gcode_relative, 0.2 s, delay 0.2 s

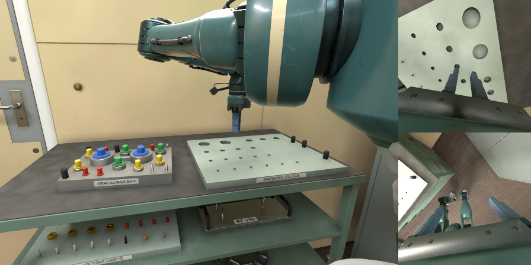R 341 -187 249, 0 0 -100, 0 -100 0, 110. L 458 337 88, -1 0 -100, 100 -1 -1, 28. Base. Camera -270 210 292, 90 33 -29, 34 -94 -1

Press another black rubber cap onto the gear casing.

T2 G91 G1 X23.6 Y-40.1 Z0.3
